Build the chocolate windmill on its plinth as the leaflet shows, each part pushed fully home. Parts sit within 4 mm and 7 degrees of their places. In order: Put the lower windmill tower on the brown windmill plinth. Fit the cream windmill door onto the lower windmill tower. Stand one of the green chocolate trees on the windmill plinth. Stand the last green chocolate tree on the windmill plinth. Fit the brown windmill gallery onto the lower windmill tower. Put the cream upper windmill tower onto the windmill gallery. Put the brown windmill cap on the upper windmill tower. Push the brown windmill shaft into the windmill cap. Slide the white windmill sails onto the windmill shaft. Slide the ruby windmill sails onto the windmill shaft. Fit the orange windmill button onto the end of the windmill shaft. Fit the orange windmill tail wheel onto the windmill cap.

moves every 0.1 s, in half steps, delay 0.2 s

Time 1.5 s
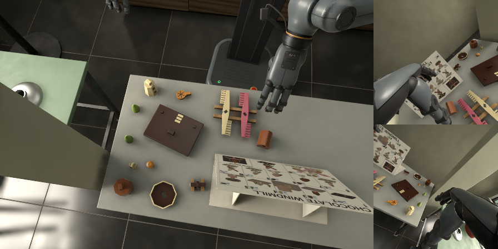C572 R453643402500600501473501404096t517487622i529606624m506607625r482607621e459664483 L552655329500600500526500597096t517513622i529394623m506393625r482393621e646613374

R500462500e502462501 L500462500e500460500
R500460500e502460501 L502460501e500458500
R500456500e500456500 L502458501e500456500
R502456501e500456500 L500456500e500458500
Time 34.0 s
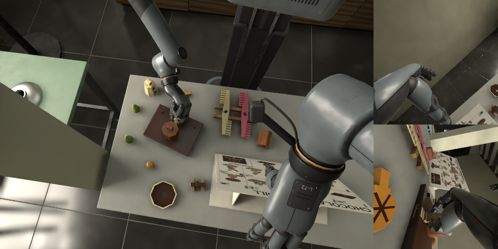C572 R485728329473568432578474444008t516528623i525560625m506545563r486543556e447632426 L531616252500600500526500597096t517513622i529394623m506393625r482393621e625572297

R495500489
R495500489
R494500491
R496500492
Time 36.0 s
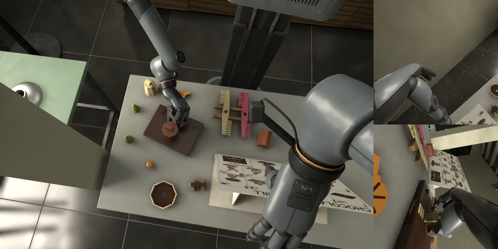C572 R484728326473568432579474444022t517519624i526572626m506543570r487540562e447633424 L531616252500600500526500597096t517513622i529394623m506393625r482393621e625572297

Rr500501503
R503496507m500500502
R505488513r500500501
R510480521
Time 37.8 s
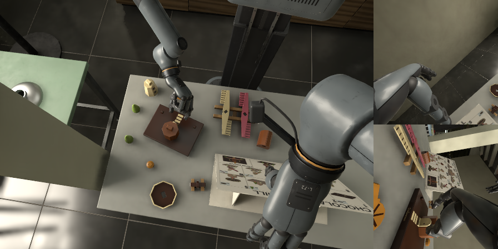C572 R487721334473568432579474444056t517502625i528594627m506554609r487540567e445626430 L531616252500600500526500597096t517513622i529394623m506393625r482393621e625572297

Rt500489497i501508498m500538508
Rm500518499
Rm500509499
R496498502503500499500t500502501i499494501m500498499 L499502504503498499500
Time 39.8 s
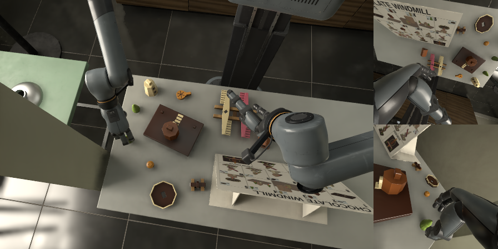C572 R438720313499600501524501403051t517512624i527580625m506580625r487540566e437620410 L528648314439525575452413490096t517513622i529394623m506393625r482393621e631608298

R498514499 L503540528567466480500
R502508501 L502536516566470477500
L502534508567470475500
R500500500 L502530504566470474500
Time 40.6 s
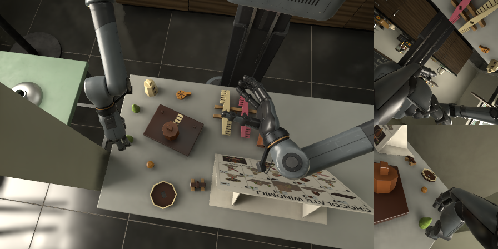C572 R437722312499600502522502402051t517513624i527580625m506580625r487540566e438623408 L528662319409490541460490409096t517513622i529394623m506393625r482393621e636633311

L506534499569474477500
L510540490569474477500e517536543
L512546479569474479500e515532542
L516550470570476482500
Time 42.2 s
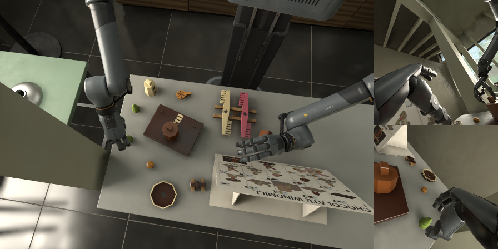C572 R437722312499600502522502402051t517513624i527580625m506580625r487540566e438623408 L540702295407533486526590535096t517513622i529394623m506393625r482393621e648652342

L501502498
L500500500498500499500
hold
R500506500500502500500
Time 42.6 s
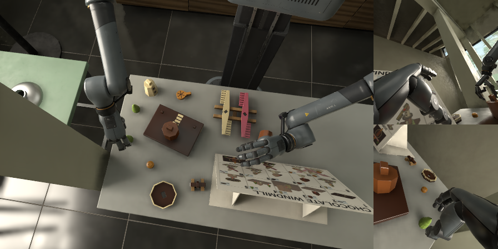C572 R437722312499600502522502402051t517513624i527580625m506580625r487540566e438623408 L541702295407534486527589538096t517513622i529394623m506393625r482393621e649652343

R500522500500508500500
R500536500500514500500
R502544501499514502500
R500542500499510502500
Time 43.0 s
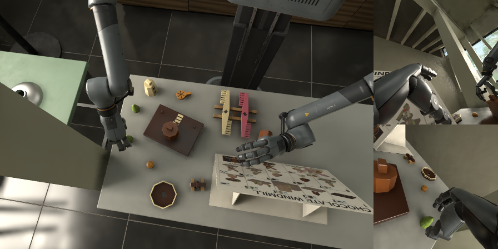C572 R437728312500600502515502401051t517513624i527580625m506580625r487540566e440628409 L541702295407534486527589538096t517513622i529394623m506393625r482393621e649652343

R500530500499506502500
R501516498
R500506500
hold
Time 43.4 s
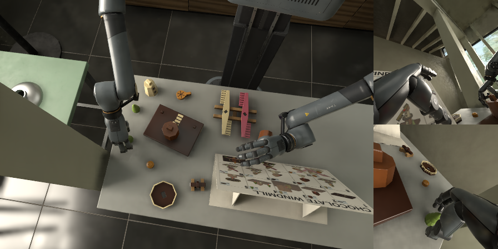C572 R437733312499600501511501401051t517513624i527580625m506580625r487540566e444635409 L541702295407534486527589538096t517513622i529394623m506393625r482393621e649652343

hold
Rt500504500i500496500m500495500
Rt500505500i500495500
Rt500505500i500495500m500495500
Rt500504500i500495500m500495500
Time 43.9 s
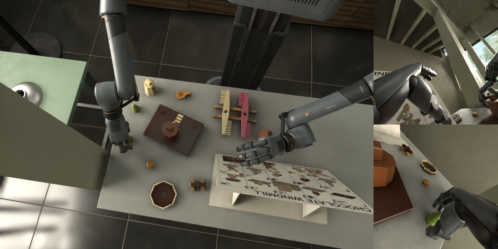C572 R437734312499600501511501401043t517517624i526576625m506576625r487540566e444635409 L541702295407534486527589538096t517513622i529394623m506393625r482393621e649652343

Rt500504500i500495500m500495500
Rt500504500i500495500m500495500
Rt500505500i500495500m500495500
Rt500505500i500495500m500495500
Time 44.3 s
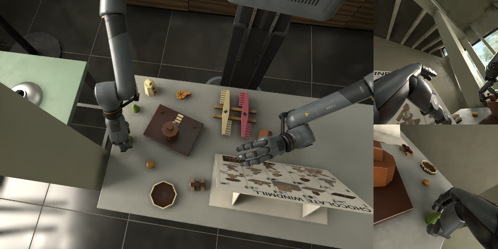C572 R437734312499600501511501401034t517521624i526571625m506571625r487540566e444635409 L541702295407534486527589538096t517513622i529394623m506393625r482393621e649652343

Rt500505500i500495500m500495500
Rt500505500i500495500m500495500
Rt500505500i500495500m500495500
Rt500502500i500497500m500495500
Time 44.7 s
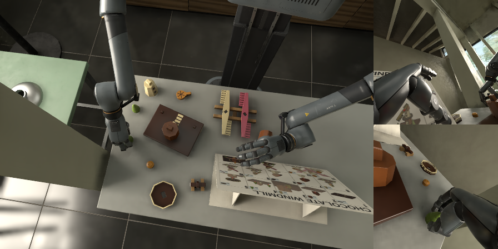C572 R437734312499600501511501401022t517526624i525565625m506564625r487540566e444635409 L541702295407534486527589538096t517513622i529394623m506393625r482393621e649652343

Rt500502499i500499499m500499499
Rt500508498i500497499m500498499r500500499
Rt501514497i500495499m500496498r500500497
Rt501515496i499493498m500494497
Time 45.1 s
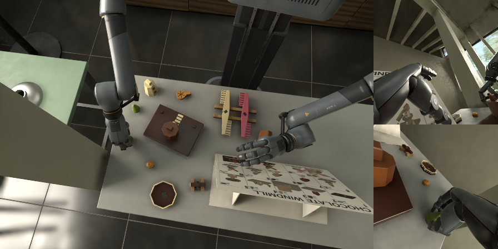C572 R437734312499600501511501401020t517527624i525564624m506563625r487540566e444635409 L541702295407534486527589538096t517513622i529394623m506393625r482393621e649652343

Rm500493497r500500497
R502494501501500498500i499492498m500492497r500500497
R504480501499500497500r500500497
R514462500499498494500r500500497
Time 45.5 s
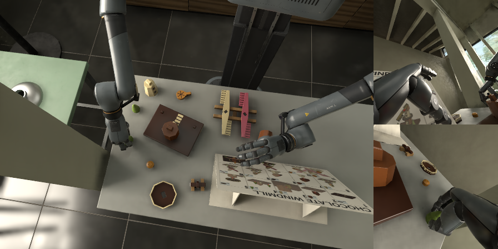C572 R437733312499600502511502401018t517529623i525564625m506563625r487540562e443634409 L541702295407534486527589538096t517513622i529394623m506393625r482393621e649652343

R529450503499498487500
R545444504498498477500t502513497r500501497
R562442505497496469500
R573440506496494463500
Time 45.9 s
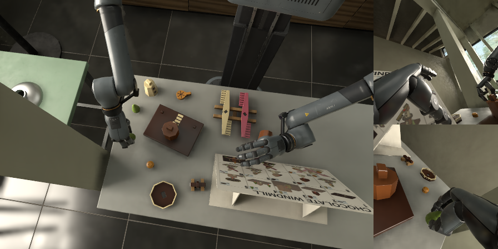C572 R445722313512599500513499401018t517529623i525563625m506563625r487541558e440627411 L541702295407534486527589537096t517513622i529394623m506393625r482393621e649652343

R579442508497492462500r500501499
R585442507496492459500
R588442509498494457500
R589446512498494457500
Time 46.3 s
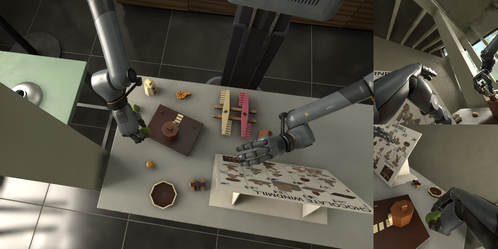C572 R461711314536593499516493402018t517529624i525563625m506562625r487542557e436618413 L541702295407534486527589538096t517513622i529394623m506393625r482393621e649652343

R588450513498494457500
R586452515499494456500
R590456517498496453500
R584460518499498456500
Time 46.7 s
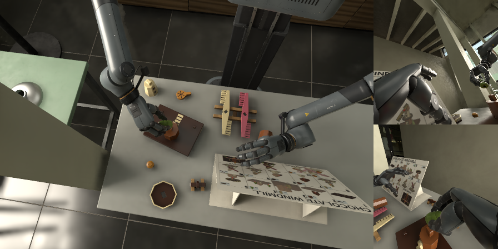C572 R481699318563578500517486402018t517529624i525563625m506562625r487542557e439622418 L541702295407534486527589537096t517513622i529394623m506393625r482393621e649652343

R575466517500498461500
R563472514501498467500
R544480510500498476500
R527490506500498486500
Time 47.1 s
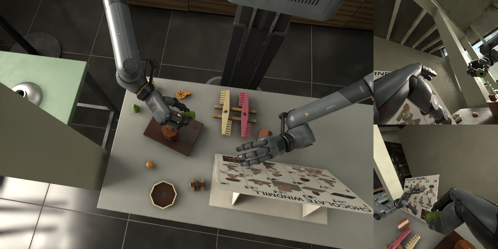C572 R499690322584555501513481403018t517529624i525563625m506562625r487542557e445630423 L541702295407534486527589537096t517513622i529394623m506393625r482393621e649652343

hold
hold
hold
hold
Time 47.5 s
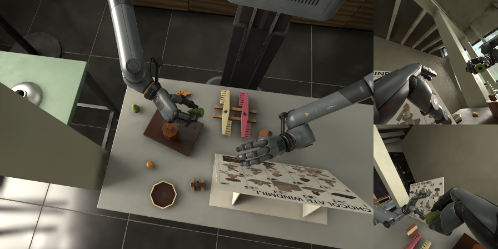C572 R502689322586551501513481403018t517529624i525563625m506562625r487542557e446632424 L541702295407534486527589538096t517513622i529394623m506393625r482393621e649652343

R502512501493490514500
R502526501485478529500
R503538499479468541500
R503548499476462549500e480490458
R504552501473460554500
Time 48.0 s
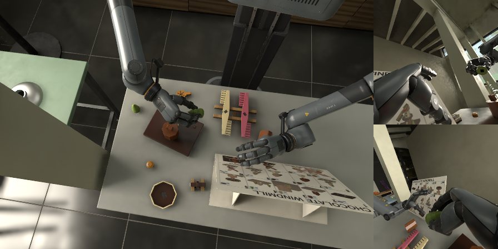C572 R502693323577563506526476406017t517529624i525563625m506562625r487542557e445632420 L541702295407534486527589537096t517513622i529394623m506393625r482393621e649652343

R505554503471458557500
R507556504471458557500
R507558504472460556500
R507556504475464551500
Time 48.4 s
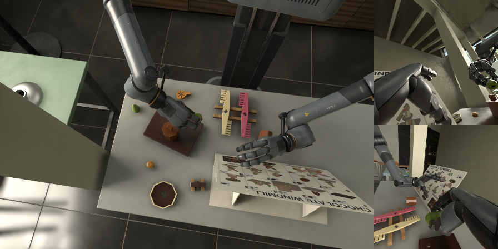C572 R502708323538592508567479429017t517529624i525563625m506562625r487542557e442630411 L541702295407534486527589538096t517513622i529394623m506393625r482393621e649652343

R506554506478470543500
R505546503484478530500
R503538502490486518500
R501528503496494509500
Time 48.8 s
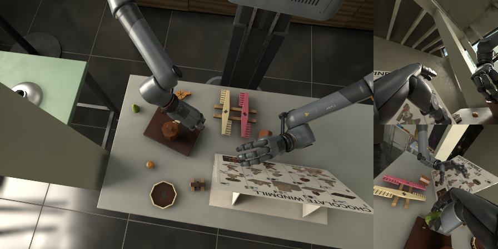C572 R502719324509600498585492448017t517529624i525563625m506562625r487542557e443634408 L541702295407534486527589538096t517513622i529394623m506393625r482393621e649652343

R499518502
hold
R500502500
hold
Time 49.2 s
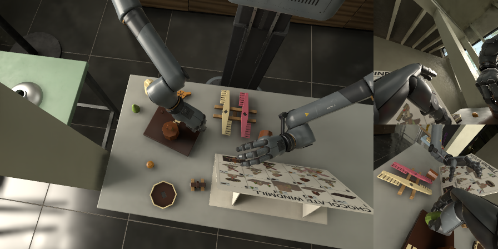C572 R502724324503600496588496452017t517529624i525563625m506562625r487542557e445636407 L541702295407534486527589538096t517513622i529394623m506393625r482393621e649652343

hold
hold
R500502500497500501500
R500506500
R500508500497500501500
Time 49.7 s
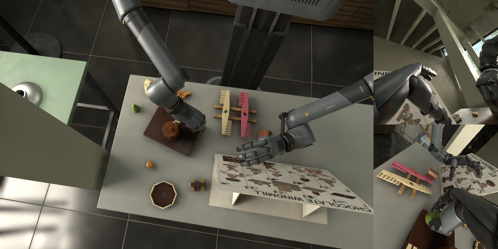C572 R502725324502600495588495452017t517529624i525563625m506562625r487542557e445636407 L541702295407534486527589538096t517513622i529394623m506393625r482393621e649652343

R501508498
R502508501
R500508500
R500508500
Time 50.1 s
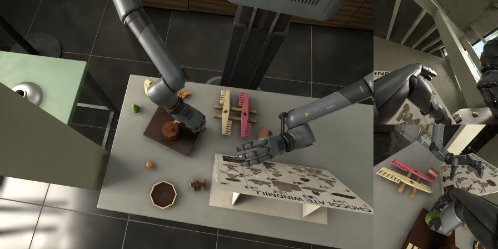C572 R502727324502600494588495452017t517529624i525563625m506562625r487542557e445637407 L541702295407534486527589538096t517513622i529394623m506393625r482393621e649652343

R500508500
R500508500
R500508500
R500506500
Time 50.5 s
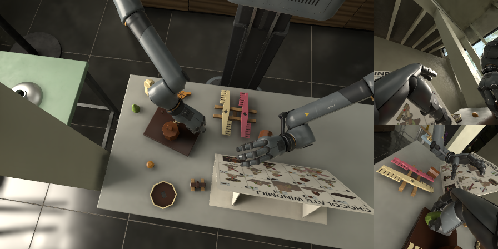C572 R502729324502600494588495452017t517529624i525563625m506562625r487542557e446638407 L541702295407534486527589538096t517513622i529394623m506393625r482393621e649652343

hold
R500500500
hold
hold
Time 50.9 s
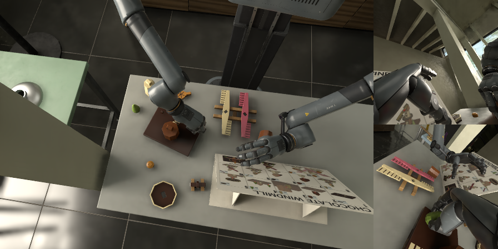C572 R502729324502600494588495452017t517529624i525563625m506562624r487542557e446638407 L541702295407534486527589538096t517513622i529394623m506393625r482393621e649652343

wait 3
Rt501506499i500496499m500497499
Rt499500500i500499500m500499500
Rt500499500i500501500m500501500
Rt500499500i500502500m500502500
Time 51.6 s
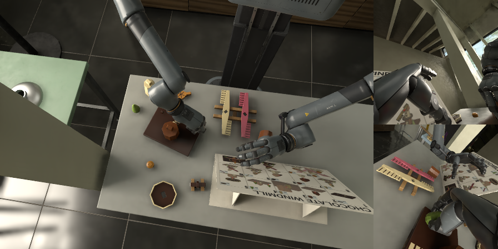C572 R502729324502600494588495452018t517528624i525563625m506562624r487542557e446638407 L541702295407534486527589538096t517513622i529394623m506393625r482393621e649652343

Rt500499500i500502500m500503500
Rt500498500i500503500m500503500
Rt500492500i501508500m500509500r500499504
Rt500487500i501513500m500514500r500499505
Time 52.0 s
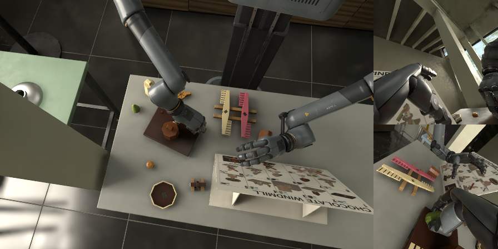C572 R502729324502600494588495452023t517526624i525566625m506565625r487542557e446638407 L541702295407534486527589538096t517513622i529394623m506393625r482393621e649652343

Ri501512500m500513500r500499505
Rr500499505
Rr500499505
hold
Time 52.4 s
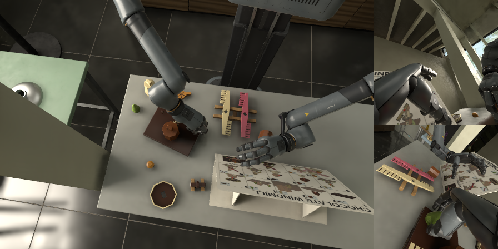C572 R502729324502600494588495452049t517514624i526579625m506579625r487540563e446638407 L541702295407534486527589538096t517513622i529394623m506393625r482393621e649652343

hold
hold
R499490502
R499474502
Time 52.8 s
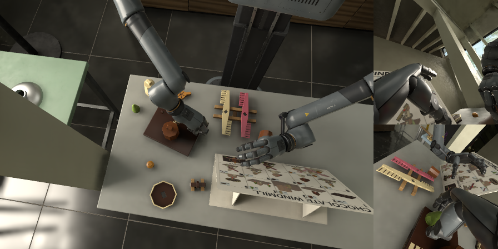C572 R502729324502600494588495452051t517513624i527580625m506580625r487540567e446638407 L541702295407534486527589538096t517513622i529394623m506393625r482393621e649652343

R497456501501500498500
R491446499504502498500
R478438493512506493500
R464434483521512487500
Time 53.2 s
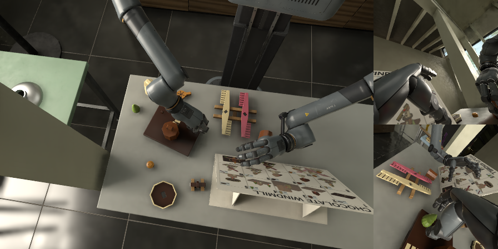C572 R501719324503600496587495451051t517513624i527580625m506580625r487540567e443634408 L541702295407534486527589537096t517513622i529394623m506393625r482393621e649652343

R443438481525516485500
R424452487525518485500
R414470502519518489500
R408488522509512497500
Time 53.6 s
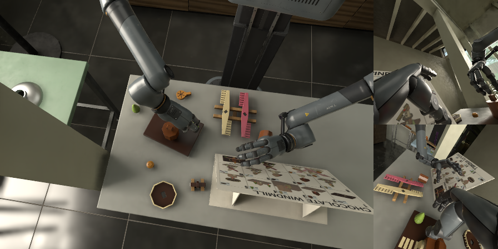C572 R490707321513599510581496441051t517513624i527580625m506580625r487540567e437624406 L541702295407534486527589538096t517513622i529394623m506393625r482393621e649652343

R407506541501508506500
R404520553495506511500
R406528557491504513500
R405530559491504513500
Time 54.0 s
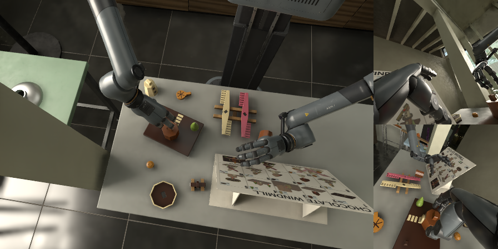C572 R467709330510599510576499435051t517513624i527580625m506580625r487540567e435615412 L541702295407534486527589537096t517513622i529394623m506393625r482393621e649652343

R409530557491502513500
R419534552492502512500
R435536543493502510500
R454536529494502508500
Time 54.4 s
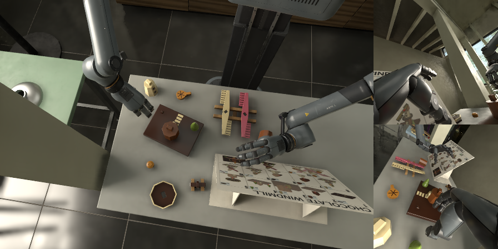C572 R447716342502600503574501433051t517513624i527580625m506580625r487540567e436611420 L541702295407534486527589537096t517513622i529394623m506393625r482393621e649652343

R472532517
R488524507
R499516502
hold
